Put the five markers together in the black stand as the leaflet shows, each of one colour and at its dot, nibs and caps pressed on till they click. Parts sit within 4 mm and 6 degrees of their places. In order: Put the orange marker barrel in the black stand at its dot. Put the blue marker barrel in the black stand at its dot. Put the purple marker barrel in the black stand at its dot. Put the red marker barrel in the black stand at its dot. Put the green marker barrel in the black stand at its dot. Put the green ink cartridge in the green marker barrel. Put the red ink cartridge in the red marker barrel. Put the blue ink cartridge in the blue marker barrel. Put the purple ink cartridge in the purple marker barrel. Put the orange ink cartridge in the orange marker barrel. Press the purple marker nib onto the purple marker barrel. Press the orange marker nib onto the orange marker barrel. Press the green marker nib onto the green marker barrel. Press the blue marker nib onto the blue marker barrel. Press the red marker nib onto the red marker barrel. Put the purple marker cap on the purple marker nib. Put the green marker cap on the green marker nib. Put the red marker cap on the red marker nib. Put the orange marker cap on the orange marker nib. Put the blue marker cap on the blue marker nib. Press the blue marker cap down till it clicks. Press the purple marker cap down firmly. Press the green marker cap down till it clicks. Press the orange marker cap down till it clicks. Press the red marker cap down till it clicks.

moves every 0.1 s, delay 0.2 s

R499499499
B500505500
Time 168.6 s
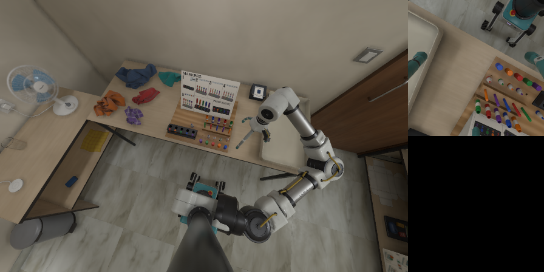C569 R569681318497600501404497529175t500404700i583548700m417548700e630648270

B500516500
B500532500
B500546500
B500555500
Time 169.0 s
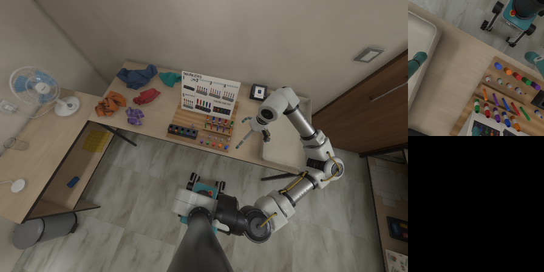C569 R567682318496600501405496529175t500404700i583548700m417548700e627648271

B500557500
B500554500
B500546500
B500534500
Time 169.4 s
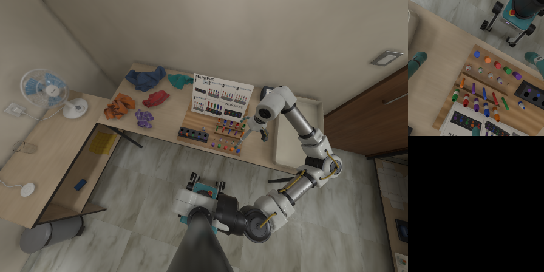C569 R567681318498600500404498529175t500404700i583548700m417548700e630647271

R506500497 B500519500
hold
hold
hold
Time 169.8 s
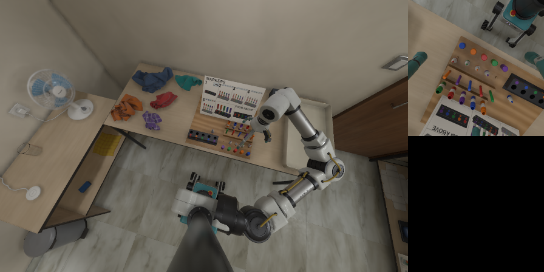C569 R572681317498600500404498529175t500404700i583548700m417548700e635648268

hold
hold
hold
R493498504500495499500t500505500i496498500m504498500e499495501 B500499500
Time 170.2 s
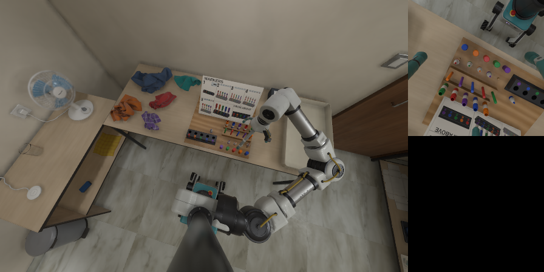C569 R569682317497600501404497529175t500404700i583548700m417548700e630648269

R493498509500490500500t500510500i491495500m509495500e499488500
R491499515500484500500t500512500i490494500m510494500e496481503
R488499522500480500500t500511500i491495500m509495500e494477505
R484499530500478500500t500511500i491495500m509495500e488474511
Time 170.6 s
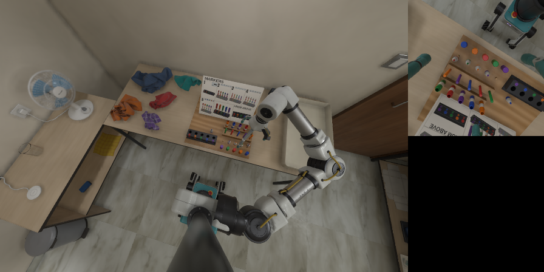C569 R568681320497600500403497522162t500413700i576544700m424544700e630646270

R482499536501477500500t500511500i491495500m509495500e483474516
R481499540501477500500t500511500i491495500m509495500e480474518
R480499541501477500500t500511500i490494500m509494500e477481522
R479501542501477500500t500511500i490494500m509494500e475490525
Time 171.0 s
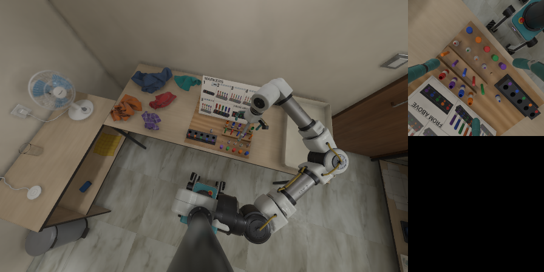C569 R563682331497600499400497495133t500428700i564537700m437537700e625637275

R479505541501477500500t500511500i490494500m510494500
R481510540501477500500t500511500i490494500m510495500
R482516537501477500500t500511500i490494500m510495500
R484523533502477500500t500512500i490494500m510494500
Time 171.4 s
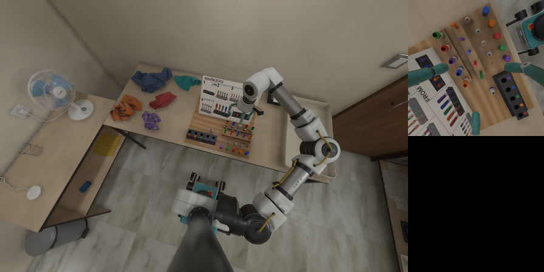C569 R556682345497600498405497470107t500441700i552530700m447530700e615632284

R486530528502477500500t500512500i490494500m510494500
R489535523501477500500t500512500i490494500m510494500
R491538518501477500500t500512500i489494500m511494500
R493540513501477500500t500513500i489494500m511494500
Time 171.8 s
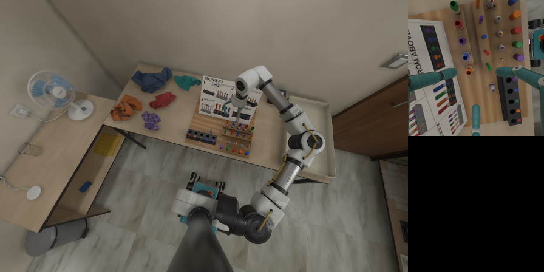C569 R550692359498600498419497442072t500460700i537521700m462522700e608636292

R494541510501477500500t500511500i489494500m511494500
R495538506501477500500t500506500i495497500m505497500
R496535503501477500500i496497500m505497500
R497529501501476500500t500504499i495497499m505497499
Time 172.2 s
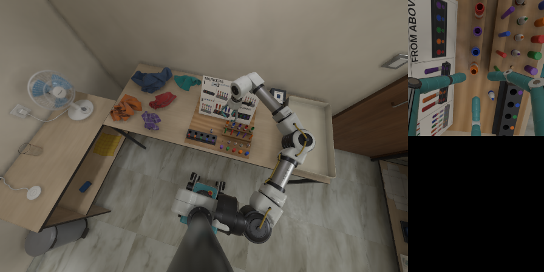C569 R547706364498600498439497421040t500476700i523513700m476514700e605643295

R498523500501477500500t500501500i498499500m503498500
R499517500500481500500t500499500
R499512499500486500500
R499506499500492500500
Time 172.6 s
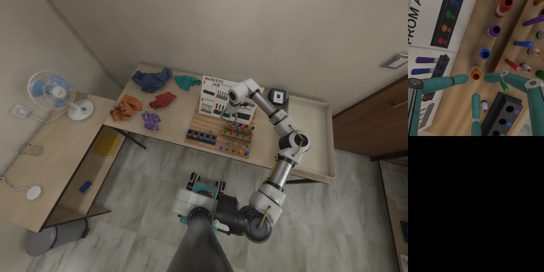C569 R546717365499600498464498407032t500478700i520511700m480511700e605649296

hold
hold
hold
hold
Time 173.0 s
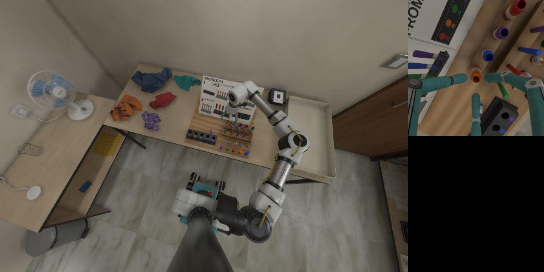C569 R546719365499600498473497404034t500476700i520511700m480511700e605651296

hold
R497498499
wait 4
R502500499
R504502499
R504508499
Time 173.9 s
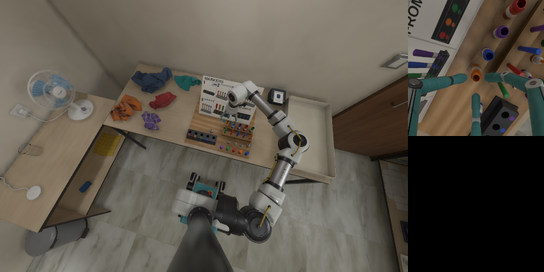C569 R545719365499600498473497404034t500476700i520511700m480511700e604651296

R501514499
R499521499
R498525499
R498524499
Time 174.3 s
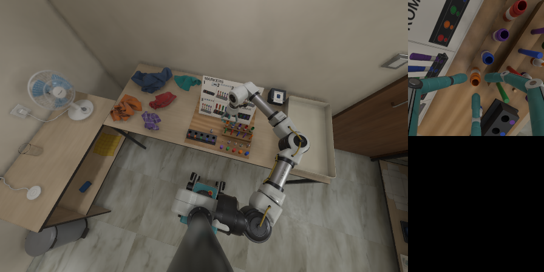C569 R547722365499600497473497404034t500476700i520511700m480511700e605652295

R498518499
R499510499
hold
hold
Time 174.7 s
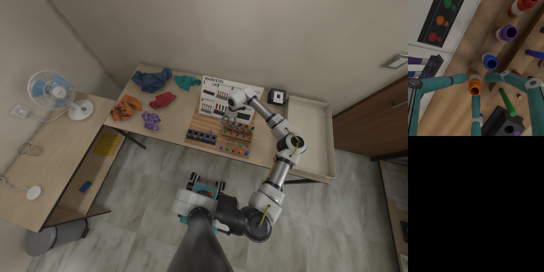C569 R547730365499600497473497404034t500476700i520511700m480511700e605656295

hold
Rt500503500i497498500m503498500
Rt500505500i495497500m505497500
Rt500505500i495497500m505497500
Rt500505500i496498500m504498500
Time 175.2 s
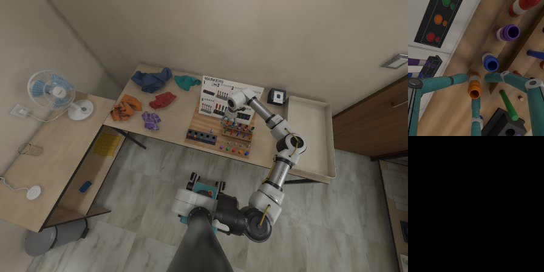C569 R547732365499600498473497404032t500477700i519511700m481511700e605657295

Rt500504499i494497498m506497498
Rt500512496i484491494m516491494
R499497499t500513496i484491494m516490494
R499491499t500511496i487492495m514491494
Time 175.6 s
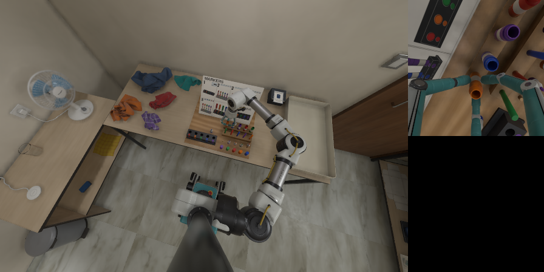C569 R547732365499600498473497404019t500484699i513508699m487508700e605657295

R499482500i489493496m512491495
R498468500t500509497i490494496m511492495
R494458499
R479459494500499499500t500510497i489493496m511491495
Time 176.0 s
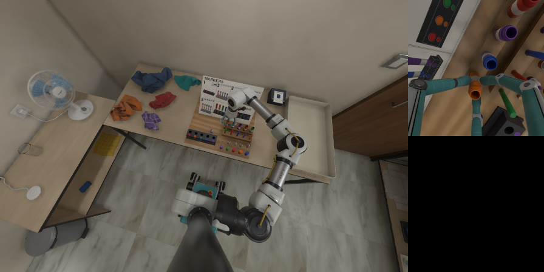C569 R547730365499600497473497404016t500485699i511507699m488508699e606656295

R462469488m512490495
R449483485e477489514
R443492483
R440497481
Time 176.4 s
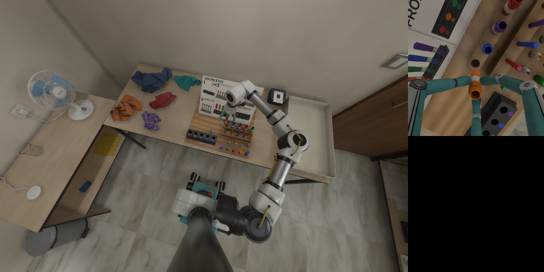C569 R543717364499600498474498404016t500485699i511507699m488508699e602649297

R439499480
R438499480
R439499480t500511497i488492495m512489495
R440501480m513489495
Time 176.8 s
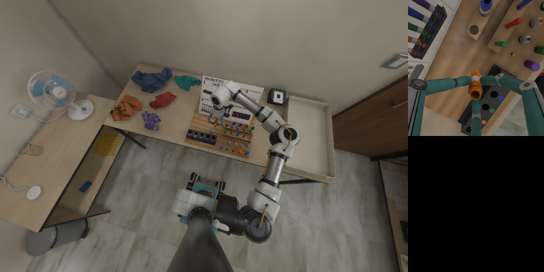C569 R521715357500600498474498403016t500485699i511507699m488508699e592647303

R443503481m513489494
R450506484t500512496
R459508487t500511496
R472510492
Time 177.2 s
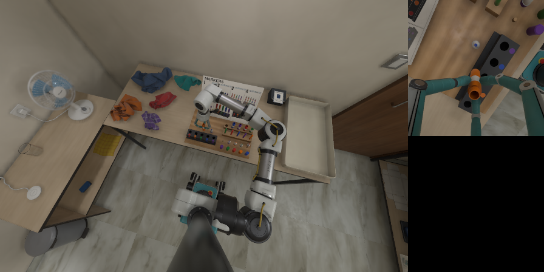C569 R500715351500600498474498403016t500484699i511506699m488507699e579647309

R483511495
R492508497t500514496i486491495m515488494
Rt500515495i484490493m517487492
Rt500516495m517486492
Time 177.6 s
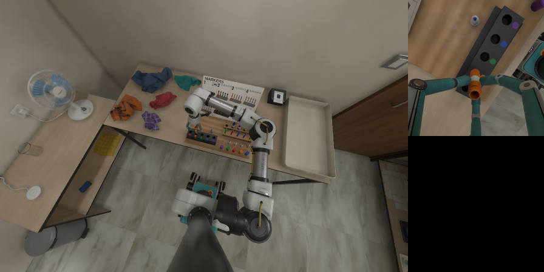C569 R489718347500600497474497404016t500484699i511506699m488507699e571649311

Rt500515495
hold
Rt500514495i486490494m516487492
R499500500
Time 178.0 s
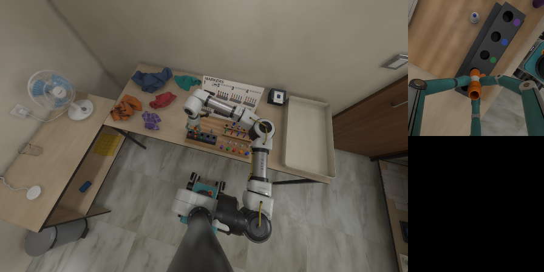C569 R488720347500600497474497404015t500484699i511506698m488507699e570650311

R499501501
R499504501t500516495i484489493m518486492
R499507500t500517494m518485491
R499509499
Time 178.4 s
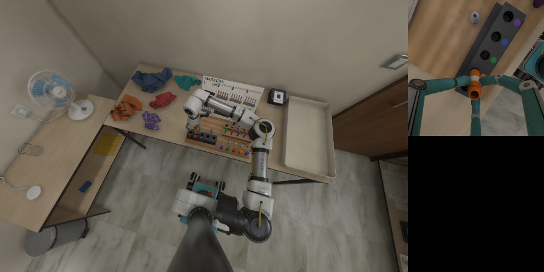C569 R488720347500600497474497404015t500484699i511506698m488506699e570650311

R499511499
R499514500
R500516500
R500516500
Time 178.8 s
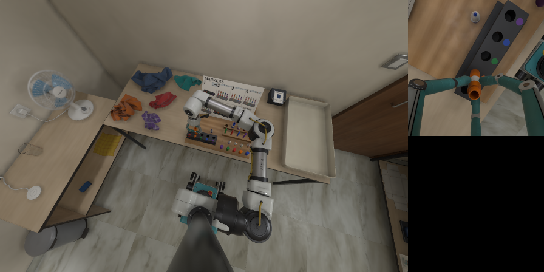C569 R488723347500600497474497404015t500484698i511506698m488506699e570651311

R500513499
R499508499
hold
hold
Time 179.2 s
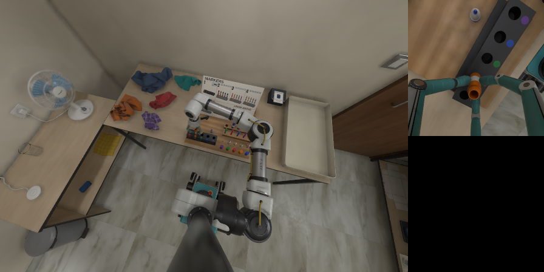C569 R489729347500600497474497404015t500484698i511506698m488506699e571655311

hold
Rt500513496i488491495m514488494
Rt500504499i496497499m505496499
Rt500499500i501500500m499500500
Rt500499500i501501500m499500500
Rt500499500i501501500m499501500
Rt500498500i502501500m498501500
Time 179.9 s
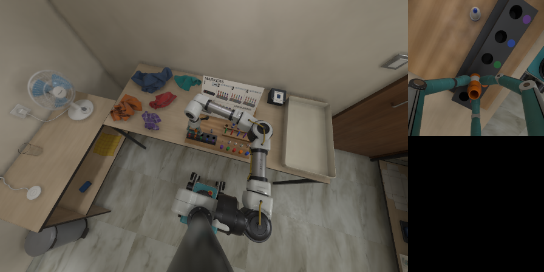C569 R489730347499600497474497404017t500483699i511506699m487507699e571655311

Rt500495500i506503500m494503500
Rt500495500i506504500
Rt500498500i505503500m496502500
Rm499501500
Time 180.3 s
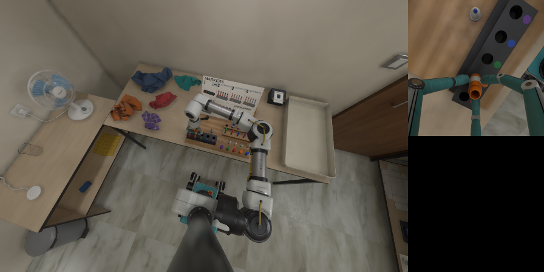C569 R489730347500600497474497404025t500479699i515508699m484509699e571655311

hold
R500498499t500499500
R500496499
R500489499
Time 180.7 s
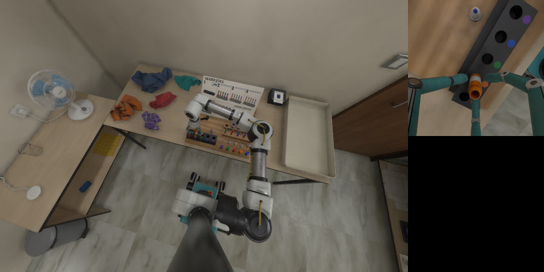C569 R489730347500600497474497404033t500477699i520511699m480511699e571655311

R499480499
R500466499
R504456500
R520457504
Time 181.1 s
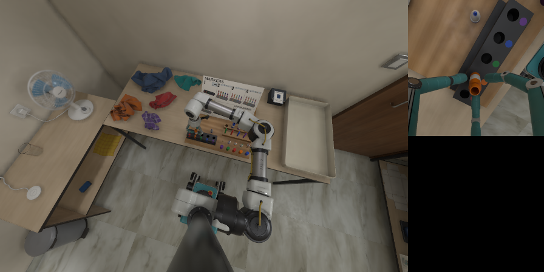C569 R489725347499600498474497404034t500476699i520511699m480511699e571653311

R538464508
R554476512
R560484512
R563491512
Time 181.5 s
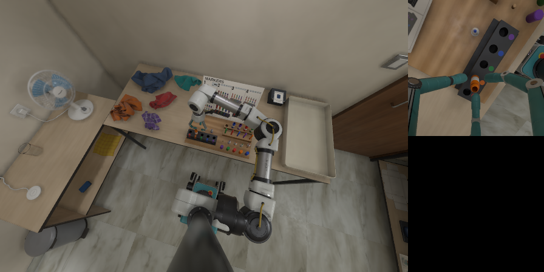C569 R498711349499600498474498404034t500476699i520511699m480511699e576646309

R564495513
R564498514
R563500514
R562502513
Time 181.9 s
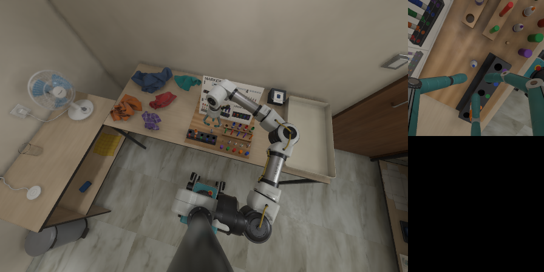C569 R517708354499600498474498404034t500476699i520511699m480511699e592645303

R562503512
R561506512
R557510512
R544524510
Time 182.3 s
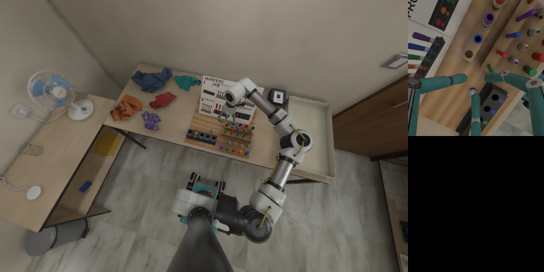C569 R543709359499600497474497404034t500476699i520511699m480511699e605646296

R529537507
R513545503
R504542502501499499500
R499533500
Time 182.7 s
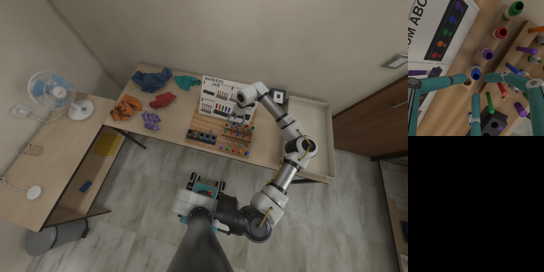C569 R557719363499600497474497403034t500476699i520511699m480511699e612650291

R497523499
R497512499
hold
hold
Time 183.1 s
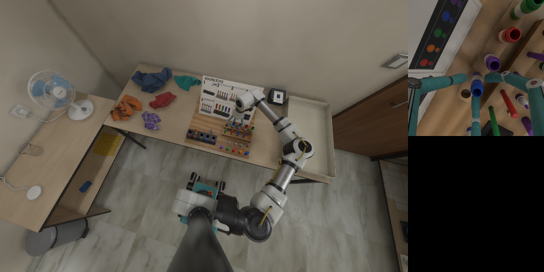C569 R558731363500600498475498403034t500476699i520511699m480511699e612656290

hold
R499499498t500501500i499499500m502499500
R500499497t500507500i497498500m504498500
Rt500509500m504498500
Rt500504500i497498500m504498500
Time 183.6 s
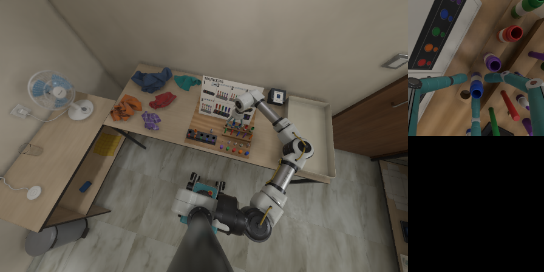C569 R558732363500600498475498403032t500477699i519511699m481511699e612657290

Rt500502500i497498500m504498500
R498497499i497498500
R498490499t500505499i494497499m506496498
R498479499t500515494i481490492m520488491
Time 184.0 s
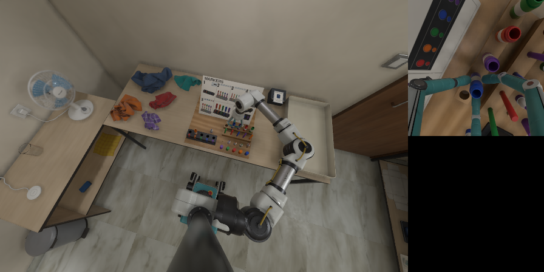C569 R558732362500600498475498403020t500484699i515508699m486508700e613657290

R499464499t500522492i474485488m527484487
R498452498t500517493i478487490m523487489e500476500
R491444496t500515495i479488491m522487490e497470501
R481443491i480489491m520487491e493472504
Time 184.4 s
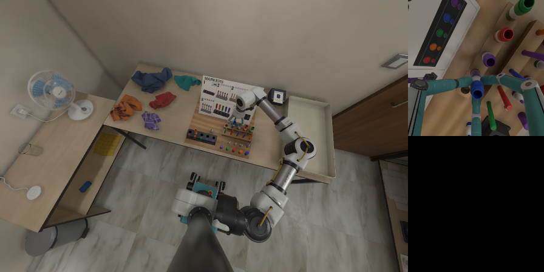C569 R558723362500600498475498403015t500487698i513507698m489507699e613654290

R466453485t500514495i479489491e488478508
R453467480
R444481477499501500500
R439491475
